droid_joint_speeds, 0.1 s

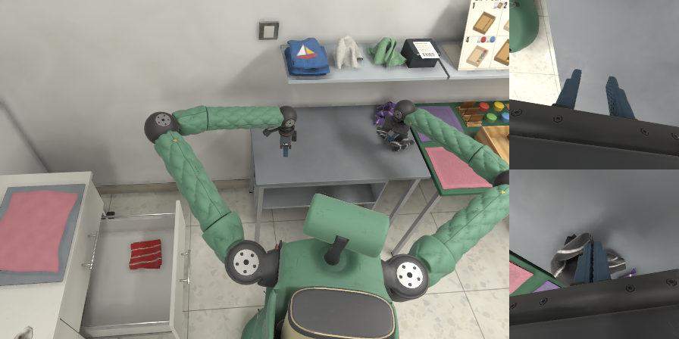R joints 104 53 -105 95 -89 80 -121, 854 -357 822, 13 -2 -99, 29 96 2, 2. L joints 115 43 -114 115 106 -72 -23, 690 131 851, 0 -9 -100, 100 1 0, 37. Torso joints 454. Base. Camera -408 204 2120, 61 3 -79, 10 -99 3

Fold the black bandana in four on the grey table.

[0.13, 0.06, 0.12, 0.23, 0.03, 0.12, 0.69, 0.98, 0.00, 0.00, 0.00, 0.00, 0.01, -0.01, 0.00, 0.66, -0.006, 0.000, 0.000, 0.00]
